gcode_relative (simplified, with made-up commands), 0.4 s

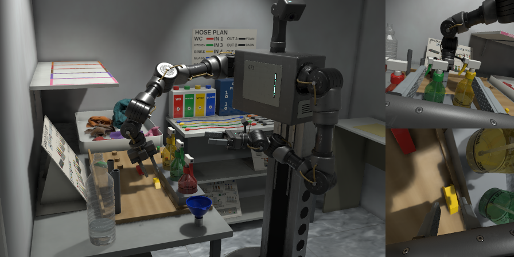R 576 -155 77, -35 14 -93, -86 35 37, 36. L 371 -36 222, 88 -47 9, -47 -88 0, 86. Base. Camera 1287 1106 695, -56 -77 -29, -81 58 2

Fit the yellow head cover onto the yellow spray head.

T1 G91 G1 X-4.4 Y1.0 Z-8.0 A0.0 B0.0 C0.0 S30.8
